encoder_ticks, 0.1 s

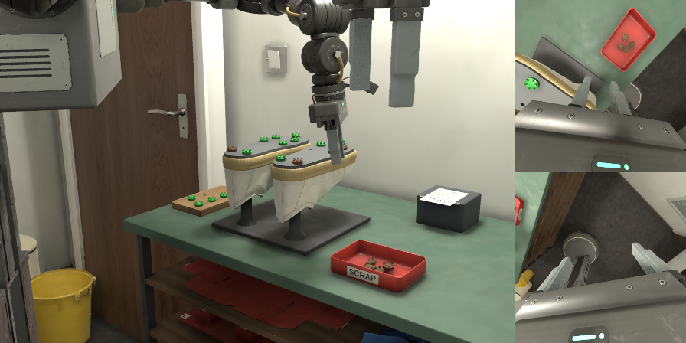R joints -26 141 16 119 -49 29 150, 437 -409 440, 0 0 -100, 0 -100 0, 110. L joints 90 25 -105 95 -69 -8 135, 563 178 222, 14 -5 -99, -41 -91 -2, 34. Torso joints 910. Camera 245 -949 508, 13 96 -26, 99 -13 -2
1754,3655,2233,3400,1485,2383,3749,110,3074,2334,849,3124,1259,1961,3580,34,910

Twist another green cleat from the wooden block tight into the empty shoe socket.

1739,3650,2233,3406,1492,2362,3754,110,3091,2418,855,3222,1235,1965,3594,34,921
